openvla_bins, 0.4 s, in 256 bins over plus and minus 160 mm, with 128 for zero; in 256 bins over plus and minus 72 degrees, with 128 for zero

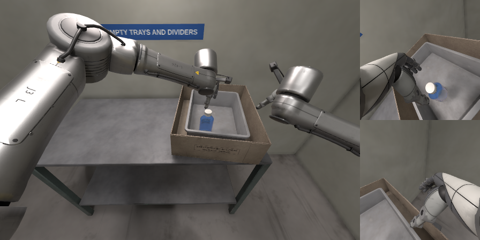R 369 -70 592, -17 29 94, 95 -20 23, 91, tips 10 -3 134, 25 104 135, 7 105 135, -12 105 131. L 145 -93 686, 0 76 65, -42 59 -69, 80, tips 11 -3 134, 25 -99 135, 6 -100 136, -11 -99 132. Camera 604, 0 -75 -66

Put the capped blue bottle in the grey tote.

128 128 128 128 128 128 224 128 128 128 128 128 128 128 128 128 128 128 128 128 102 99 128 128 128 198 128 128 128 128 128 128 128 128 128 128 128 128
